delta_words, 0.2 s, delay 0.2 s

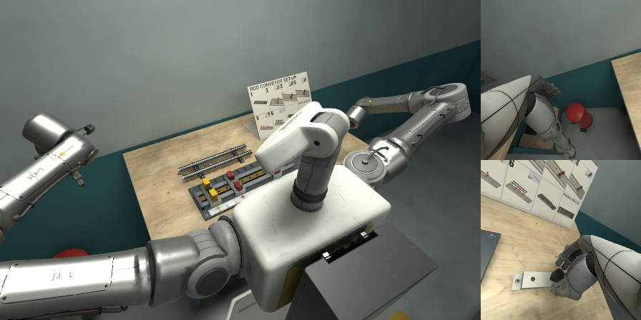R 477 755 1004, 0 100 0, -2 0 100, 37, tips 14 24 134, 26 77 135, 7 77 135, -11 43 71. L -529 516 516, 0 100 0, 87 0 -48, 104, tips 9 10 133, 25 -112 135, 7 -113 135, -11 -113 131. Base. Camera 815, 0 66 75, 100 1 0

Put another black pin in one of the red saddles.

R down 1 close 23t502511500i500488500m500489500r500500500 L right 0t500500500 B500500500
